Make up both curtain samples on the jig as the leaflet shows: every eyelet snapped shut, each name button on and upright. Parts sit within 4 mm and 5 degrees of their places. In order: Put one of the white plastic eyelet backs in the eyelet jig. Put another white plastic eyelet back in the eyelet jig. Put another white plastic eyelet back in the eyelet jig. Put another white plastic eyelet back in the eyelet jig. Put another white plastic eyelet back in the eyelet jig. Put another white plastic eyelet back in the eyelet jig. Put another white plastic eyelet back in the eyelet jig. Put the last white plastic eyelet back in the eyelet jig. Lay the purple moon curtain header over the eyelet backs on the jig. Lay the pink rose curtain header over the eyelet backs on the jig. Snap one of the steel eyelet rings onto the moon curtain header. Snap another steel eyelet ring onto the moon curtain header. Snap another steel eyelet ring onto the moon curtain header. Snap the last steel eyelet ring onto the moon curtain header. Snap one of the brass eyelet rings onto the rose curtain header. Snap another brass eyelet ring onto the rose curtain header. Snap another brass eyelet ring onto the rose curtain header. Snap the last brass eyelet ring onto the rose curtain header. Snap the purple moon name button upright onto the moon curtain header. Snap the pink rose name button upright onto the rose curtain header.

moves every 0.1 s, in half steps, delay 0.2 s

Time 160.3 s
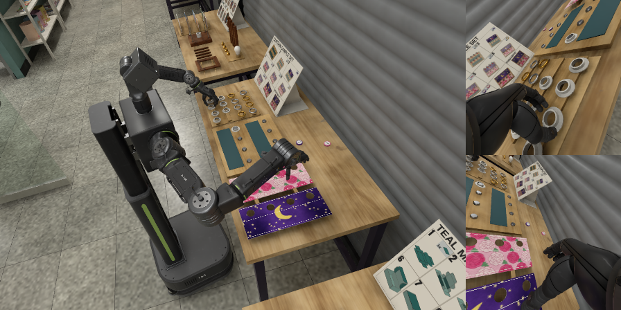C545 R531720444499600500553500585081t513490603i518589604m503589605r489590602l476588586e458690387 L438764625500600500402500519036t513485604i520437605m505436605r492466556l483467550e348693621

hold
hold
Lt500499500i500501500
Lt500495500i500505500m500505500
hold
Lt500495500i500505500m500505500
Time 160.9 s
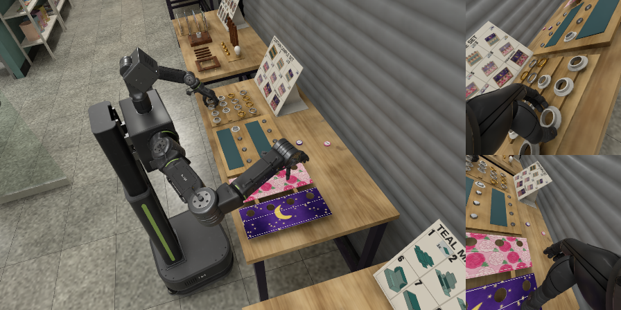C545 R531720444499600500553500585081t513490603i518589604m503589605r489590602l476588586e458690387 L438766625500600500402500519035t513484604i520437605m505436605r492466556l483467550e348693621

Lt500497500i500501500m500501500
Lm500501499r500500498l500500499
Ll500500498
Lr500500498
hold
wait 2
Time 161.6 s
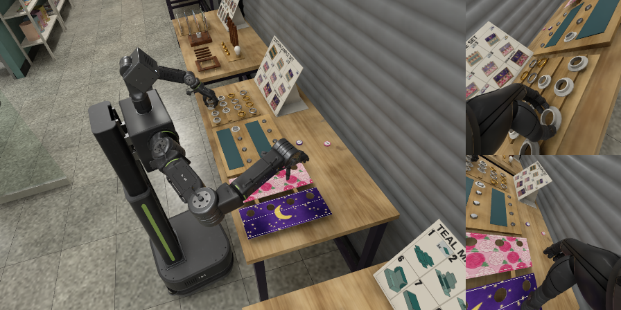C545 R531720444499600500553500585081t513490603i518589604m503589605r489590602l476588586e458690387 L438765625500600500402500519029t512482605i520440606m505440605r492466553l482467548e348693621

L497502499
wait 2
L500498500t500496499i500503499m500501500r500500499
L500494500
L500490500
L499484498m500501500
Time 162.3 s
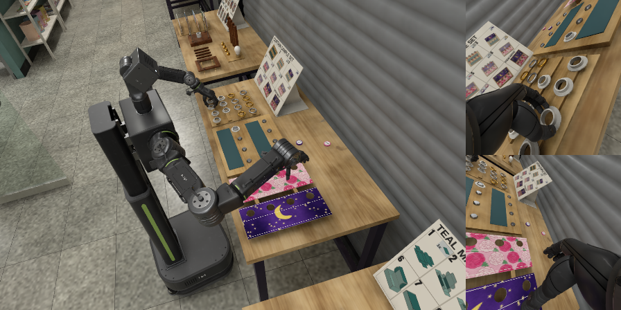C545 R531720444499600500553500585081t513490603i518589604m503589605r489590602l476588586e458690387 L438765625500600500402500519027t512480604i520441605m505440605r492466553l482467548e348693621

L499480498
L499478498
L499478498
L497480499
L497482499
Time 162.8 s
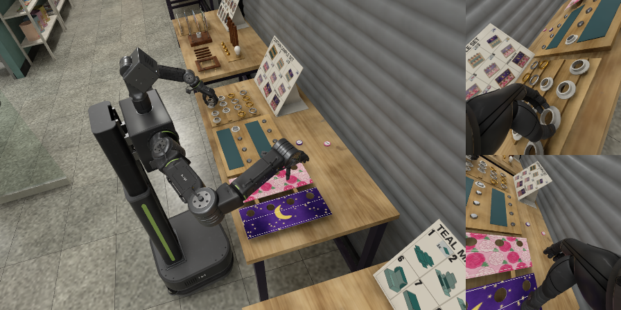C545 R531720444499600500553500585081t513490603i518589604m503589605r489590602l476588586e458690387 L438762625500600500402500520027t512480604i520441605m505440605r492466552l482467548e347692621

L497486499
hold
hold
L498498501
hold
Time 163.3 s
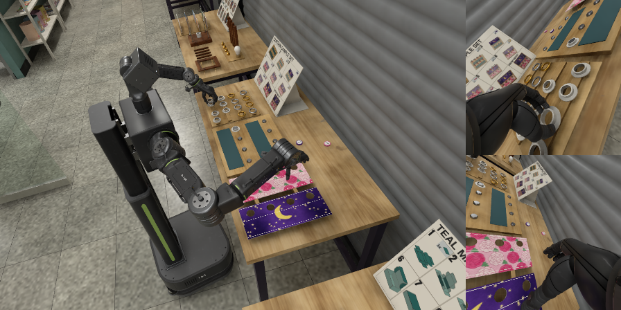C545 R531720444499600500553500585081t513490603i518589604m503589605r489590602l476588586e458690387 L438760625500600500402500519027t512480604i520441605m505440605r492466552l482467548e347692620

hold
hold
L505498484
L516498465
L530498443
L542498426
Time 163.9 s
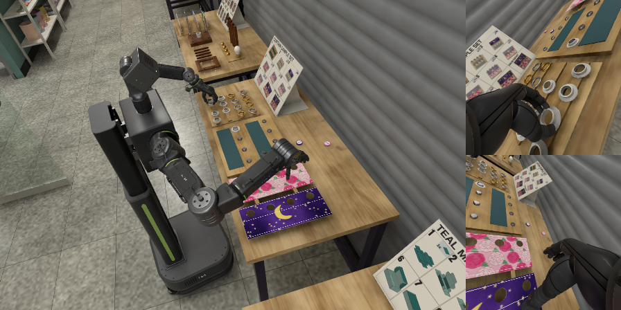C545 R531720444499600500553500585081t513490603i518589604m503589605r489590602l476588586e458690387 L439759623500600500402500520027t512480604i520441605m505440605r492466552l482467548e347692621

L551498408
L555496395
L557496385499500498500
L558498382e578536517
L557500380
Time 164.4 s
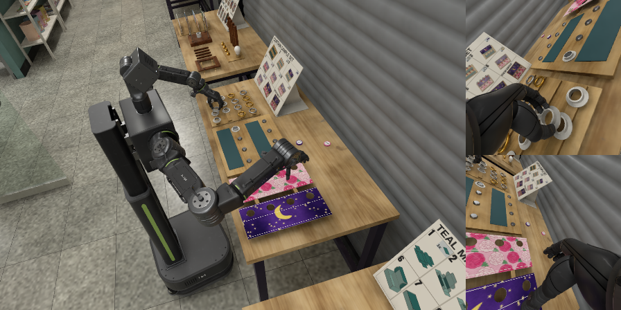C545 R531720444499600500553500585081t513490603i518589604m503589605r489590602l476588586e458690387 L448759607499600500402499520027t512480604i520441605m505440605r492466552l482467548e353695623

L560500381
L560500381
L561498380
L563500380
L563500380
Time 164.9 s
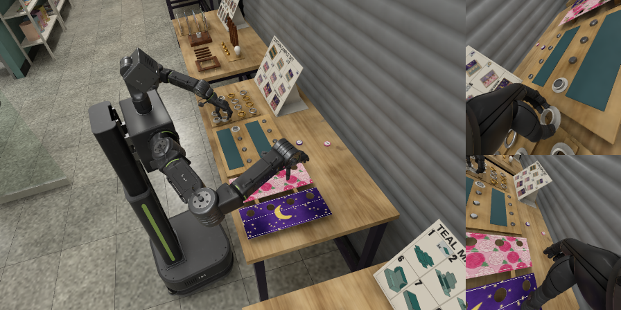C545 R531720444499600500553500585081t513490603i518589604m503589605r489590602l476588586e458690387 L460760583500600500402500519027t512480604i520441605m505440605r492466552l482467548e371704625

L564498381e633542466
L561496383
L553496396
L543500410
L529510437
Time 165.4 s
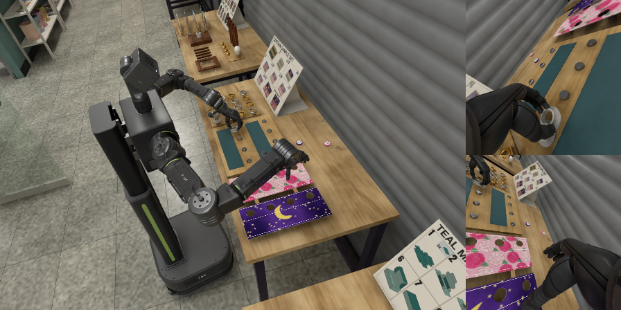C545 R531720444499600500553500585081t513490603i518589604m503589605r489590602l476588586e458690387 L474759559500600500402500519027t512480604i520441605m505440605r492466552l482467548e397713621

L516520461
L505524484
L499518494
L497510499
hold
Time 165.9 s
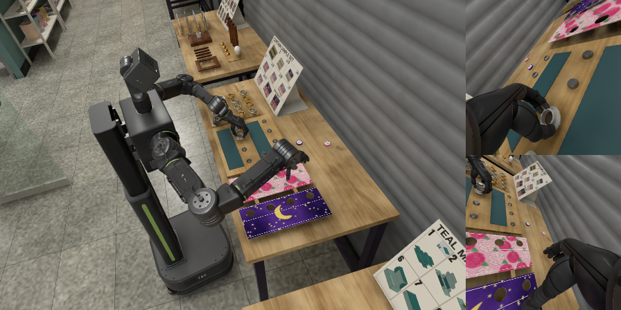C545 R531720444499600500553500585081t513490603i518589604m503589605r489590602l476588586e458690387 L479762549500600500402500519027t512480604i520441605m505440605r492466552l482467548e410719614

hold
hold
L496502502
L496506502
L496508502
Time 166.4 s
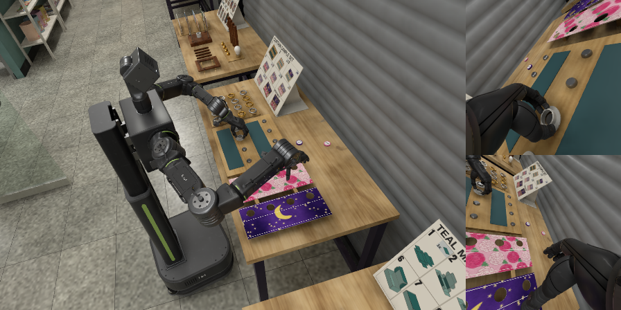C545 R531720444499600500553500585081t513490603i518589604m503589605r489590602l476588586e458690387 L479763548500600500402500519027t512480604i520442605m505440605r492466552l482467548e410719613

L498510501
L498510501
L498510501
L498508501
L497508504
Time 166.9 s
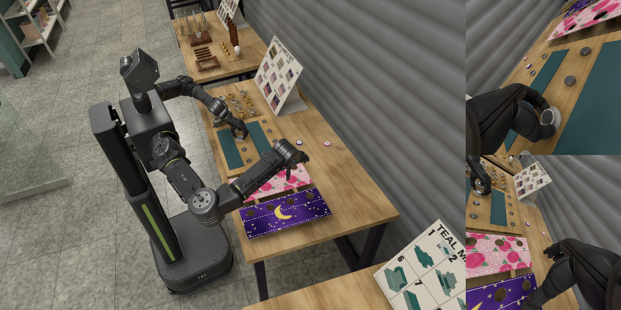C545 R531720444499600500553500585081t513490603i518589604m503589605r489590602l476588586e458690387 L479765548500600500402500519027t512481604i520442605m505441605r492466552l482467548e409720613

hold
hold
Lt500498500
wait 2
Lt500499500i500501500
Lt499500500i499500500
Lt500501500i500499500m500499500
Lt500502500i500498500m500498500
Lt500503500i500497500m500497500
Li500496500m500497500
Lt500504501m500497501
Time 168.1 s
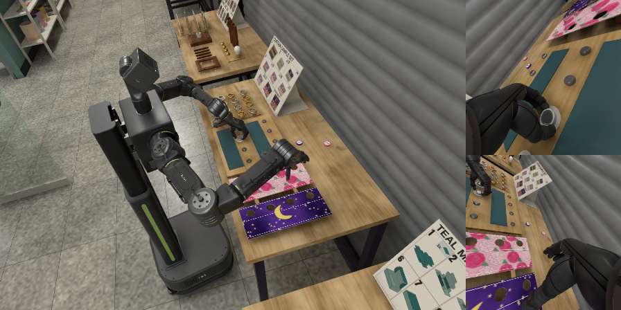C545 R531720444499600500553500585081t513490603i518589604m503589605r489590602l476588586e458690387 L479766549500600500402500520028t513481604i520441604m505440604r492466552l482467548e409721613

Li500496501m500497501
Lt499505501
hold
Lt499506501i500501500m500497501
hold
Lm500497501
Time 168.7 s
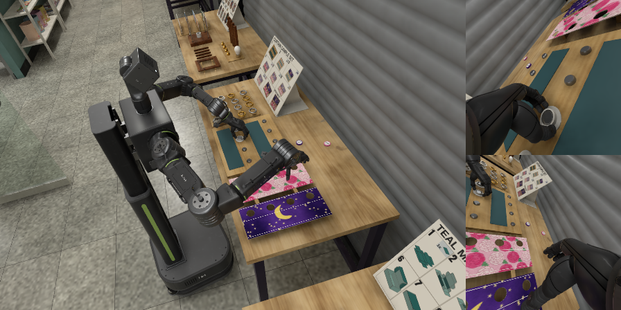C545 R531720444499600500553500585081t513490603i518589604m503589605r489590602l476588586e458690387 L479766549500600500402500519032t513482604i520437605m505438604r492466552l482467548e409721613

hold
L496502502
L496488502m500496502
L496470506t500498500
L491456527t500497499e487466520
L482452554i500499500m500501500r500500501l500500501
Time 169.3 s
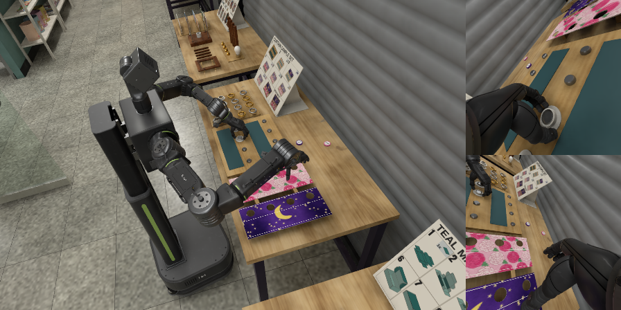C545 R531720444499600500553500585081t513490603i518589604m503589605r489590602l476588586e458690387 L478765549500600500402500519038t512487605i520438605m505436605r492466552l482467548e409721613

L471466586t500499500m500502499r500500502
L465482611l500500502
L462494626t500501500r500500502
L459498634
L458498637
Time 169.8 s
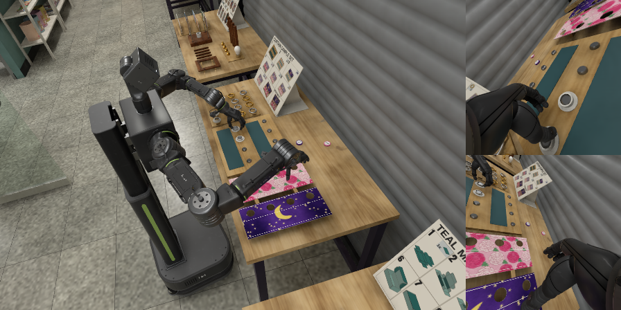C545 R531720444499600500553500585081t513490603i518589604m503589605r489590602l476588586e458690387 L475758563500600500402500520035t512484604i520437605m505436605r492466554l482467549e400713620

L459498638
L459500638
L459502638
L461500638
L461498638
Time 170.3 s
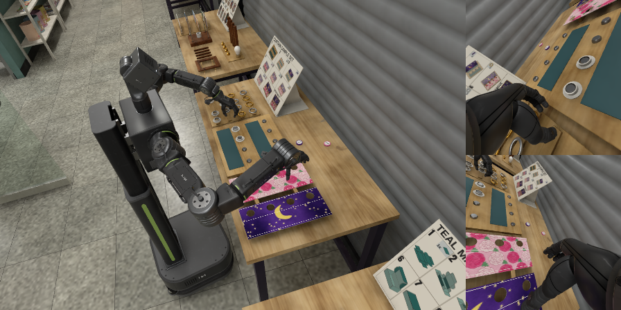C545 R531720444499600500553500585081t513490603i518589604m503589605r489590602l476588586e458690387 L467758590500600500402500520036t512485604i520437605m505437605r492466555l482467550e377706625

L463496637
L462496635
L464500622
L466506604
L476520570
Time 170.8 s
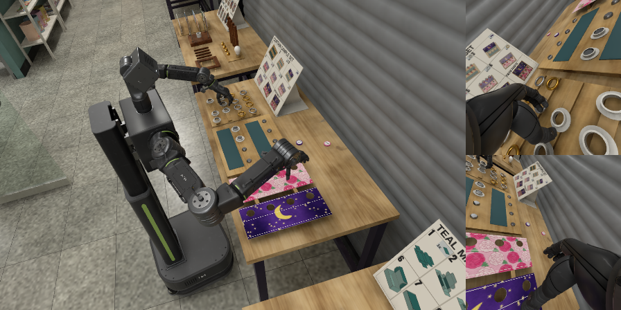C545 R531720444499600500553500585081t513490603i518589604m503589605r489590602l476588586e458690387 L459758620500600499402500520036t512485604i520437605m505437605r492466555l482467550e363700625

L485530538
L492532515
L496526504
L498520501
L499516498
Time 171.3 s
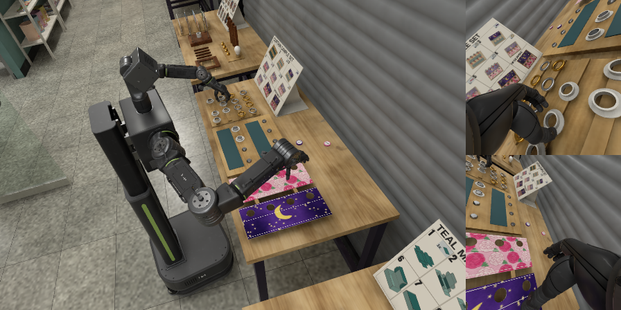C545 R531720444499600500553500585081t513490603i518589604m503589605r489590602l476588586e458690387 L456763630500600499402500520036t512485604i520437605m505437605r492466555l482467550e362700625

L499514498
L499510498
hold
hold
hold
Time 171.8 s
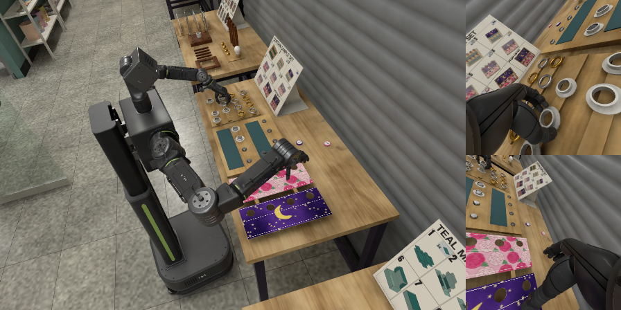C545 R531720444499600500553500585081t513490603i518589604m503589605r489590602l476588586e458690387 L456766630500600500402500520036t512485604i520437605m505437605r492466555l482467550e363701625

Lt501498500i500502500m500502500
Lt501495500i500505500m500504500
Lm500504500
Li500505500m500505500
L498502501t500498500i499501500m500501500
Lr500500499l500500499
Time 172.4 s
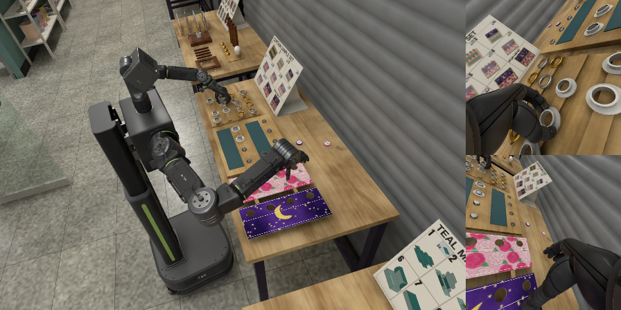C545 R531720444499600500553500585081t513490603i518589604m503589605r489590602l476588586e458690387 L456766630500600500402500519031t513483604i520441605m505439605r492466555l482467550e363701625

Lr500500498l500500498
hold
Lr500500498
L497500499
L499496498
L498486501
L498474501
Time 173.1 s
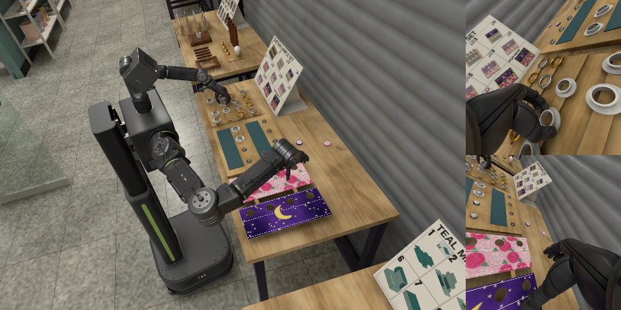C545 R531720444499600500553500585081t513490603i518589604m503589605r489590602l476588586e458690387 L456766630500600500402500519031t512483604i520441605m505439605r492466553l482467548e363701625

L502464486l500500499
L509462460
L518468429
L527478400
L532486379e531504505
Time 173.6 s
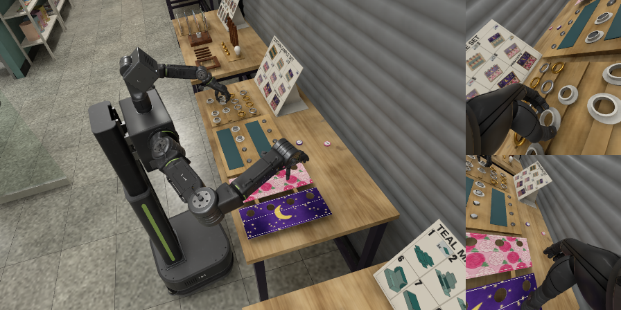C545 R531720444499600500553500585081t513490603i518589604m503589605r489590602l476588586e458690387 L457761626500600500402500519031t513483604i519441605m505438605r492466552l482467547e362700625

L533492368
L534494365
L533496363
L534498365t500497500i500502500m500502500
L534500365t500498500m500502500r500500503l500500503e585532496
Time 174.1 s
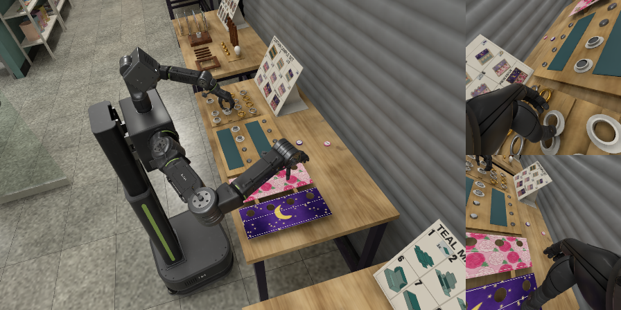C545 R531720444499600500553500585081t513490603i518589604m503589605r489590602l476588586e458690387 L463758602500600500402500519029t513482604i519441605m505439605r492466552l482467547e368701625

L535500367i500501500
L534500365t500497500i500501500m500502500r500500501l500500501
L533498368t500499500m500501500r500500501l500500501
L532498370t500498500i500502500m500501500r500500499l500500499
L532496370i501500500m500501500r500500501l500500501e616536459
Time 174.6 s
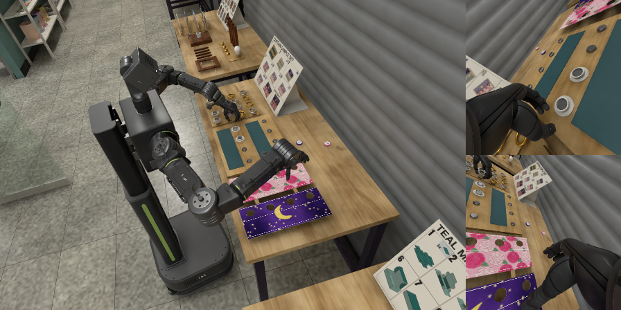C545 R531720444499600500553500585081t513490603i518589604m503589605r489590602l476588586e458690387 L471759575500600500402500519024t513479604i519443605m505442605r492466555l482467549e385708624

L534496370
L536496369m500501500
L537498366e623516428
L533498372e618490428
L528500386e607468432
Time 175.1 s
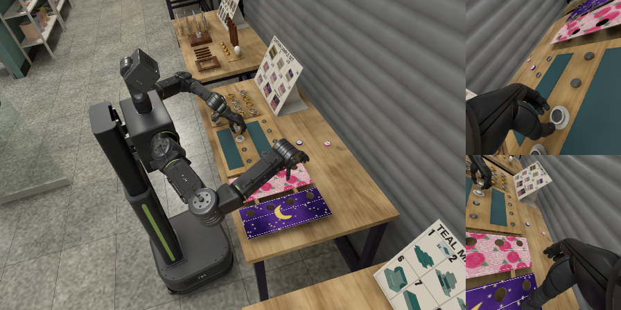C545 R531720444499600500553500585081t513490603i518589604m503589605r489590602l476588586e458690387 L478758548500600500402500519022t513478604i520444605m505443605r492466556l482467550e408716616

L521506412e584460445
L515518444t500501500e554472460
L507524470
L501524488
L498516496
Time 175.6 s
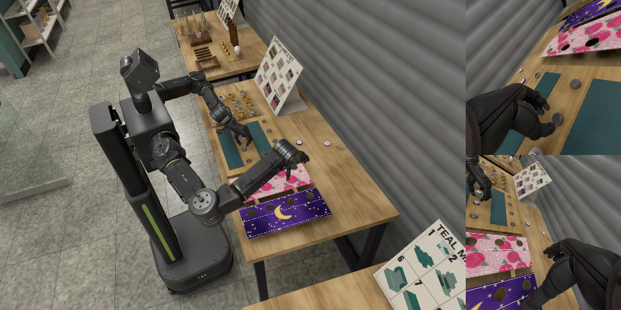C545 R531720444499600500553500585081t513490603i518589604m503589605r489590602l476588586e458690387 L484760528500600500402500519022t513478604i520443605m505443605r492466556l482467550e428712603

L497508499
hold
hold
hold
L496482504t500503500i500497500m500497500
L494468510500498500500t500507500i500492500m500493500
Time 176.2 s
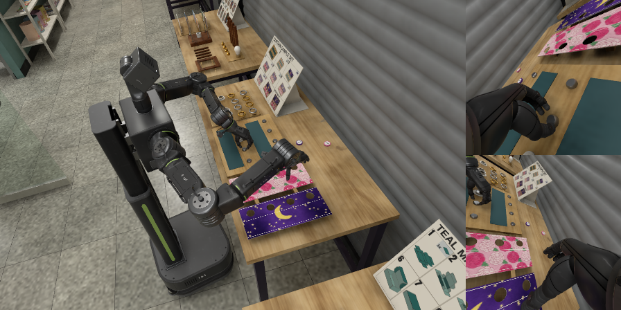C545 R531720444499600500553500585081t513490603i518589604m503589605r489590602l476588586e458690387 L484763527500600500402500519023t513478604i520443605m505443605r492466556l482467550e430712601

L488466535500496500500
L480476563500492500500
L473488594500490500500e434480561
L468494612500488500500
L467498619500486500500
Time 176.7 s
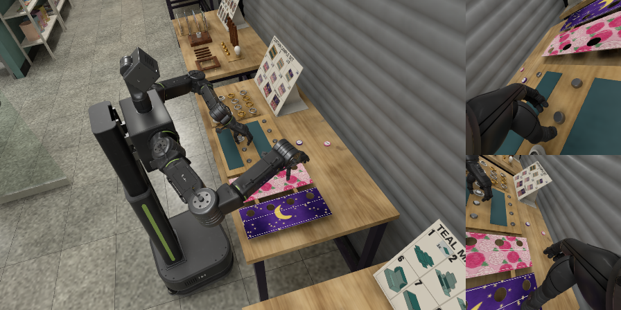C545 R531720444499600500553500585081t513490603i518589604m503589605r489590602l476588586e458690387 L482758533500600500401500517036t513485604i520436605m505436605r492466556l482467550e424709608

L469500622500486500500
L468500625500486500500
L467500628501486502500e395474549
L463500629501486502500
L462500626500486500500
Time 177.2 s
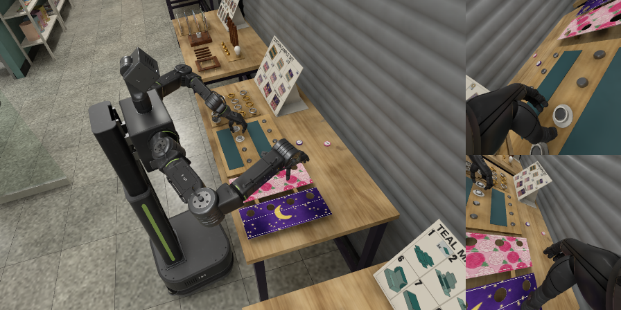C545 R531720444499600500553500585081t513490603i518589604m503589605r489590602l476588586e458690387 L477758555500600499400500509037t513485604i520436605m505436605r492466556l482467550e408707618

L464496625500484500500
L463496623500484500500
L463496623500486500500
L464498621500486500500
L467502610500488500500
